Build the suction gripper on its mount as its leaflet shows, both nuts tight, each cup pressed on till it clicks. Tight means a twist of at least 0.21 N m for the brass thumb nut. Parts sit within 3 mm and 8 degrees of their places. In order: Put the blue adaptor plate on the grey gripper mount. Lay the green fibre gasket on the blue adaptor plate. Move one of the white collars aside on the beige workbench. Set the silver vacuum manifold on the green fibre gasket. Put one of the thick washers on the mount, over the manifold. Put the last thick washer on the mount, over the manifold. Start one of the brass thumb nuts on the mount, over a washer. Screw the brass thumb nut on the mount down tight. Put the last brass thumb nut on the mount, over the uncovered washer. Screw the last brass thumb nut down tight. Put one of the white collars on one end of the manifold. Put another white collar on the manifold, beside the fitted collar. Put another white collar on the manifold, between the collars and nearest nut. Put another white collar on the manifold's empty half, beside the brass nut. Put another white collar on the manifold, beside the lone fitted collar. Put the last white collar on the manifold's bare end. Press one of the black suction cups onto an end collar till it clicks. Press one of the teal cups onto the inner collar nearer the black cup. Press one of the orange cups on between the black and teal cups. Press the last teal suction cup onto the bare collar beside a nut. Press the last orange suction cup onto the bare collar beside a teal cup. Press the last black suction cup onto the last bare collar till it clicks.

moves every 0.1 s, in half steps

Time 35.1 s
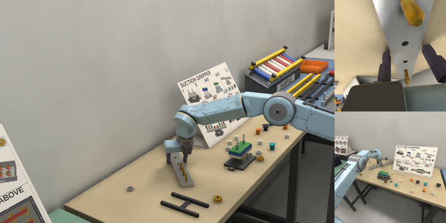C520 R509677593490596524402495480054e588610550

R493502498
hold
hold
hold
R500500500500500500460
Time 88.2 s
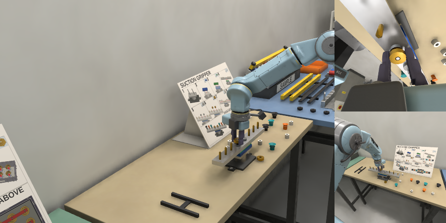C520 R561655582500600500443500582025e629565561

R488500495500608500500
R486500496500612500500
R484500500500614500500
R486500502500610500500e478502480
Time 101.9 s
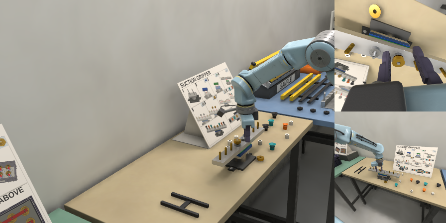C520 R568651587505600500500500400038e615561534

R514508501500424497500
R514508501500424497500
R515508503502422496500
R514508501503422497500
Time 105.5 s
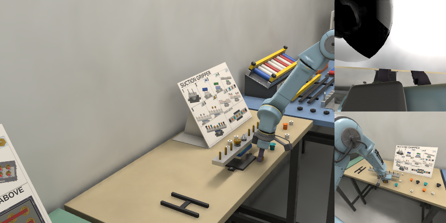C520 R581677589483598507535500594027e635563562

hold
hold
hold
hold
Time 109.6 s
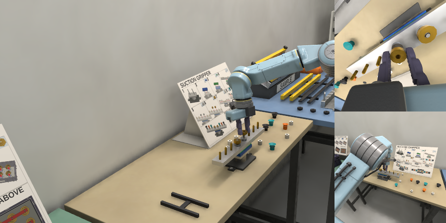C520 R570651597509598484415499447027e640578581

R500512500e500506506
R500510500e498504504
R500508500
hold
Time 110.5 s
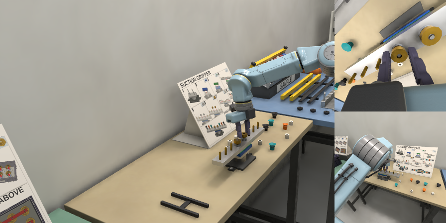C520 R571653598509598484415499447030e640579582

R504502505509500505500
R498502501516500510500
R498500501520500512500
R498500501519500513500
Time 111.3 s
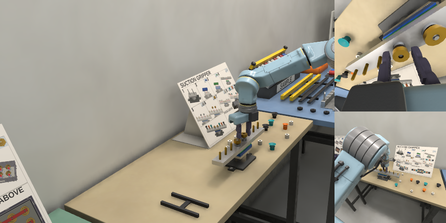C520 R571654599500600500415500447036e645574579

R496500498500500500464
R493500495500506500500
R496500493500542500500e485484479
R504500492500580500500e484474469
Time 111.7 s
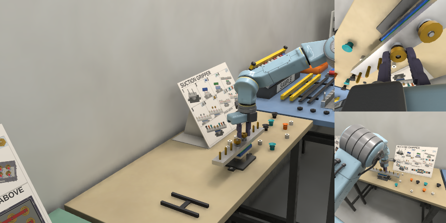C520 R570654598500600500409500458027e643572578

R501500489500596500500e487478472
R498500488500600500500
R495500488500600500500
R494500490500602500500
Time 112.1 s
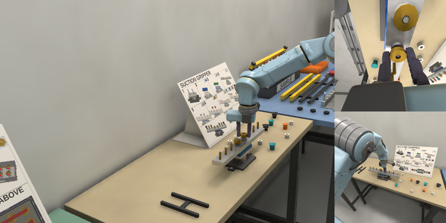C520 R570654595500600500405500531027e640568572

R491500489500604500500
R488500492500606500500
R486500493500604500500
R486500496500604500500
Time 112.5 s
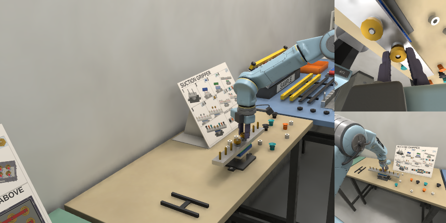C520 R569654593500600500465500594027e635565565

R486500499500606500500e479498481
R486500502500608500500
R485500504500610500500
R486500509500610500500
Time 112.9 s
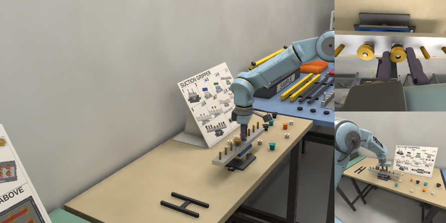C520 R566654593500600500546500589027e630564560

R486502512500614500500
R487500513500614500500
R492500515500614500500
R494500515500614500500
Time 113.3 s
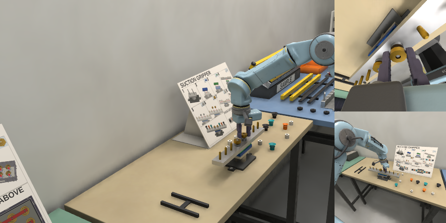C520 R564654595500600500597500522027e624565555

R499500517500614500500
R500500516500616500500e482504484
R504500515500612500500e483502486
R506500513500616500500e482502481
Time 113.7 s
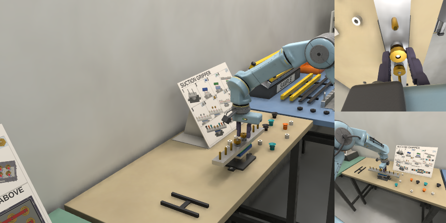C520 R564654598500600500580500440027e620565551

R509500511502614499500
R512500508500616500500
R512500505500614500500
R513500503500614500500
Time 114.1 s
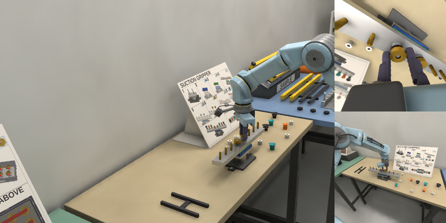C520 R566654599500600500516500401027e616566546

R513500500500614500500
R513500497500614500500
R510498494500616500500e481502469
R508498491499614498500e480504470
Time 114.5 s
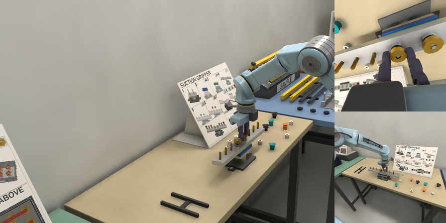C520 R570654598500600500426500433027e611566539

R507498489500608500500
R502498493500572500500
R499498496500530500500
hold
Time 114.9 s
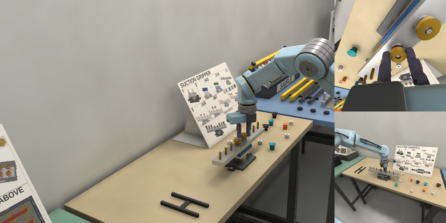C520 R570654597500600500404500471027e608567534

hold
R503498500500498500515
R507498502500492500509e497502497
R505498506500464500500e500502503
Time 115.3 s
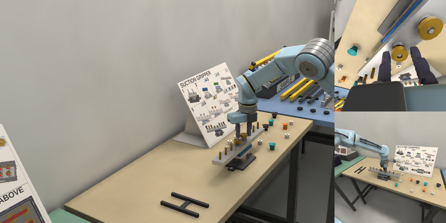C520 R571654597500600500405500469034e607567534

R498502510500432500500
R493502514500414500500
R491500511500398500500
R486500509500388500500
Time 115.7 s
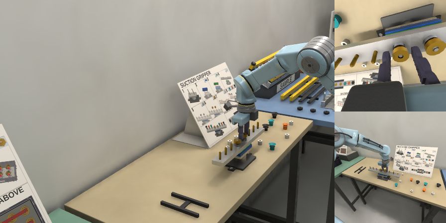C520 R570654600500600500441500420036e610567539

R482502507500382500500
R480502504500382500500
R480500498500382500500
R483500496500384500500
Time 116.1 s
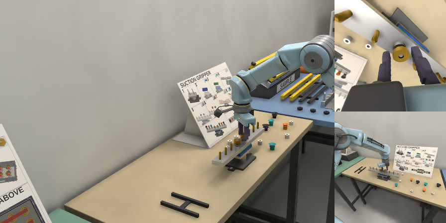C520 R565654600500600500537501407036e614567546

R485500492500382500500
R487500487500384500500
R493500485500384500500
R494500484500380500500
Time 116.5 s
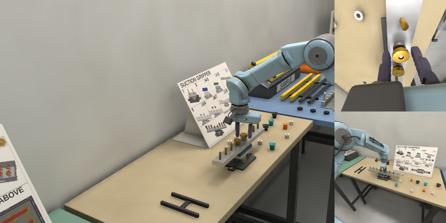C520 R563654597500600500596501471036e618566550

R499500483500384500500e525496523
R500500482500384500500e528496524
R504500483500384500500e525494521
R509500482502382499500e527494519
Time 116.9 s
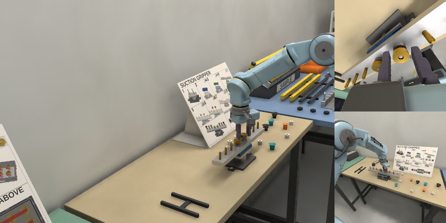C520 R563654594499600500589501546036e624565555

R513500487500384500500e528494521
R514500491500388500500e528496521
R516500494500390500500
R516500497500390500500
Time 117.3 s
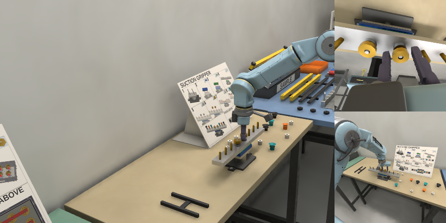C520 R567654592500600500511500599036e630564560

R517500501500390500500
R515500503500392500500
R515500506500394500500
R513500510500396500500
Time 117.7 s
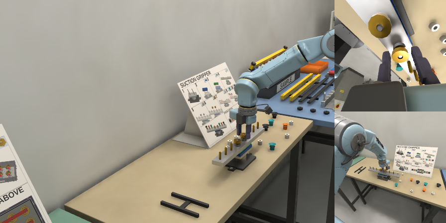C520 R570654593500600500435500576036e636564565

R510500512500398500500
R507500515500398500500
R504500515500400500500
R504500515500398500500e520520533
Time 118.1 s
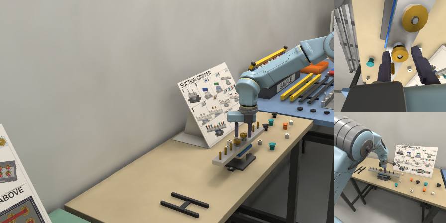C520 R571654596500600500400500508036e640567571

R503500513500402500464e525528542
R496500508500438500500e515526534
R491500502500482500500e498512510
R495500494499536498500e482488479
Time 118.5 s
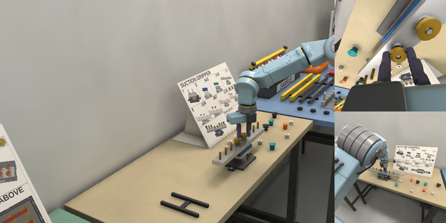C520 R570654597500600500404500472027e643571577

R499500490500580500500e480476467
R498500488500600500500e484478469
R495500488500604500500
R494500490500604500500
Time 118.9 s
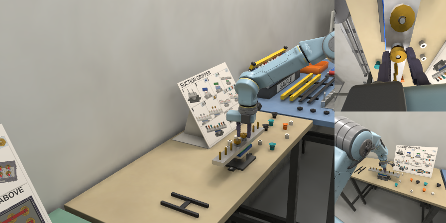C520 R570654594500600500412500548027e639567570

R492500491500606500500
R491500492500604500500
R488500495500606500500
R487500497500610500500
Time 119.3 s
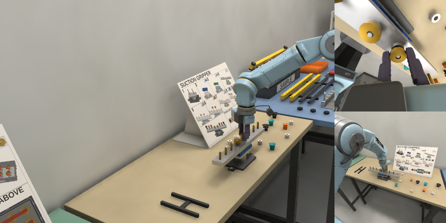C520 R568654593500600500474500597027e634565564

R484500500500612500500
R486500502500610500500
R487500506500610500500
R488500507500608500500e479502484
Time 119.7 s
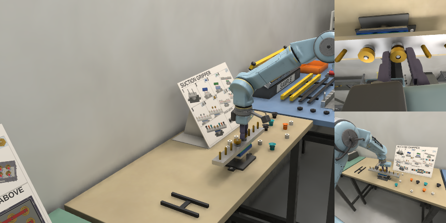C520 R565654593500600500554500584027e628564558

R491500511500614500500
R492500512500614500500
R496500514500614500500
R497500515500616500500
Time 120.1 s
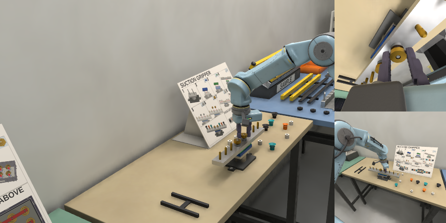C520 R564654595500600500599500512027e623565554

R502500514500614500500
R503500513500614500500
R506500513500614500500
R509498511500616500500
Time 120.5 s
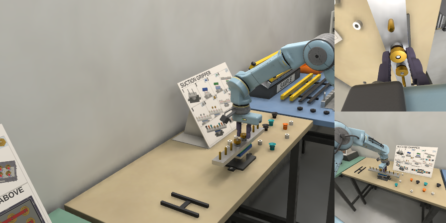C520 R565654598500600500573500432027e618565549

R511498509500618500500
R512498505500616500500e485502479
R514500504500616500500e485500479
R514500501500616500500e481502474
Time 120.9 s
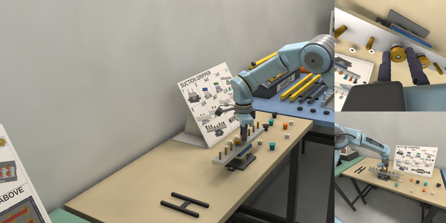C520 R567654599500600500493500400027e614566544

R514500498500616500500
R513500494500616500500
R512500493500614500500
R508500491500610500500
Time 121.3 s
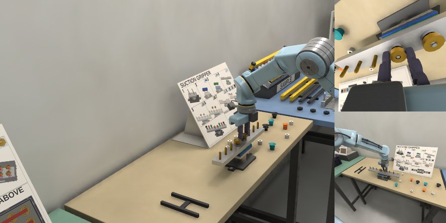C520 R570655598500600500419500441027e609567537

R505500493500572500500
R502500499500526500500
hold
hold
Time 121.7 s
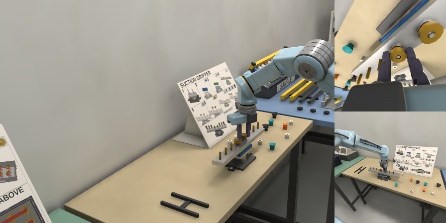C520 R570655597500600500408500460027e607568533

R504500502500500500514
R507500505500494500509e499502498
R504500507500464500500e500502506
R495502507500432500500
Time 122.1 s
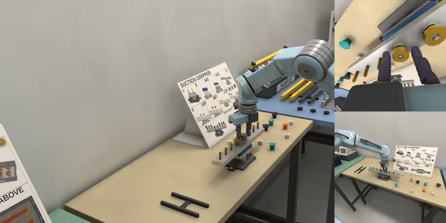C520 R571655598500600500417500444036e607568534

R492500509500412500500
R488498510500398500500
R484498509500388500500
R483498504500382500500
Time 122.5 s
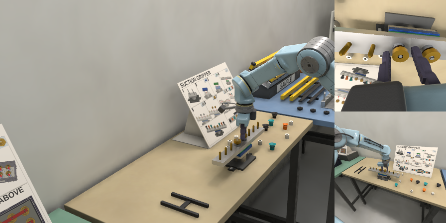C520 R568654600500600500482500402036e611567540

R484500500500382500500
R483502496500382500500
R484502493500382500500
R485500489500382500500
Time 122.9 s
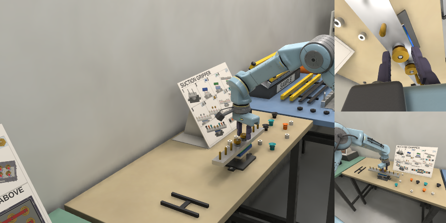C520 R565655599500600500557500418036e615566546

R488500486500384500500
R490500485500382500500
R494500484500382500500
R500498482500380500500
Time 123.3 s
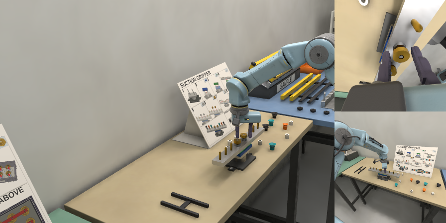C520 R563655596499600500600501505036e619565551

R506498482500382500500e529492522
R508500485502386499500e531494524
R510500487502386499500
R511498488500386500500
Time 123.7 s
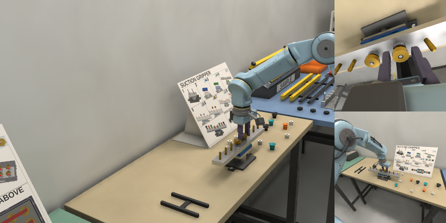C520 R564654592500600500559500581036e626564556

R515500490500388500500
R517502496500390500500
R516500500500390500500
R515500503500390500500
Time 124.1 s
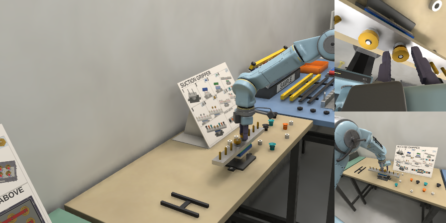C520 R568654592500600500479500598036e632563560

R515500506500392500500
R515500508500394500500
R513500513500396500500
R509500514499398498500
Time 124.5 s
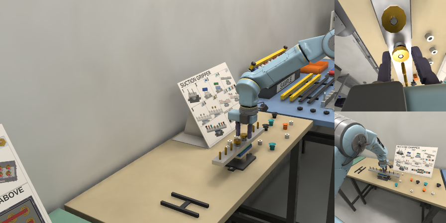C520 R571654594500600500415500553036e637564566

R506500513500400500500
R504500515500398500500
R502502514500398500500e518524537
R494502515500400500464e525538552
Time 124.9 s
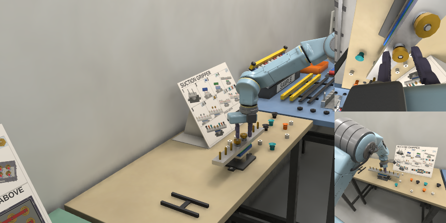C520 R571654596500600500401500488036e641568573

R493500511500436500500e516532541
R493500501500484500500e499512511
R498500494499536498500e485486479
R501500489500580500500
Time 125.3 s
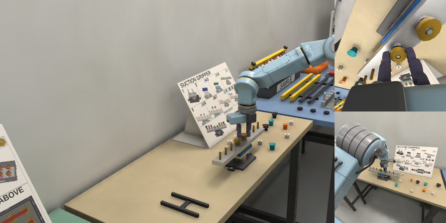C520 R570654597500600500404500471027e642571576

R500500487500600500500
R497500487500602500500
R495500488500606500500
R493500488500604500500
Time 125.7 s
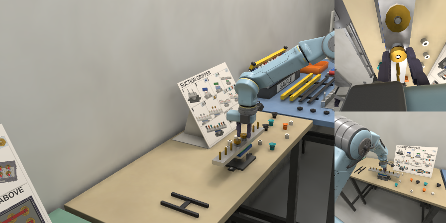C520 R570654594500600500416500554027e638567569

R491500492500602500500
R488500492500606500500
R488500495500606500500
R485500497500608500500
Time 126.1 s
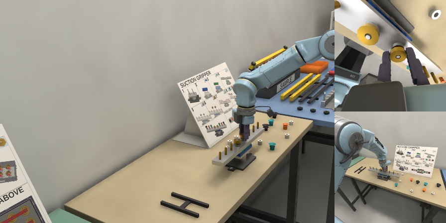C520 R568654593500600500481500598027e634564563

R486500499500606500500
R486500502500608500500e476500481
R487500506500610500500
R488500507500612500500
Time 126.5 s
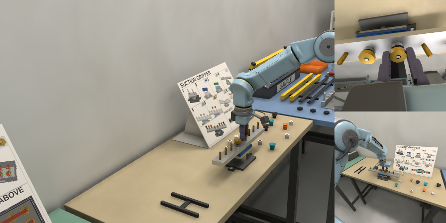C520 R565655593500600500559500580027e628564558

R491502511500612500500
R492502512500614500500
R494502515500616500500
R497502515500618500500
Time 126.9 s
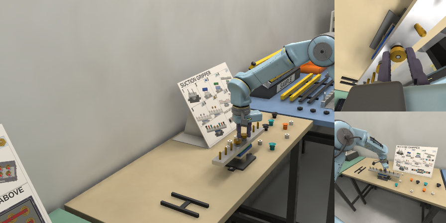C520 R564655596500600500600500507027e622565553

R502502514500620500500
R504502515500618500500
R509500514500616500500e484504484
R510500512500618500500
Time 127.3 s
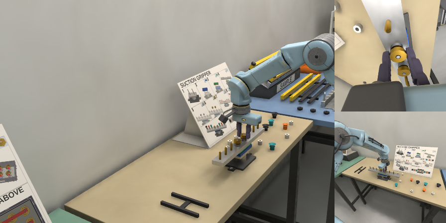C520 R565655598500600500567500426027e618566549

R512500508500618500500
R514500504500616500500
R514500501500618500500
R514500498500618500500
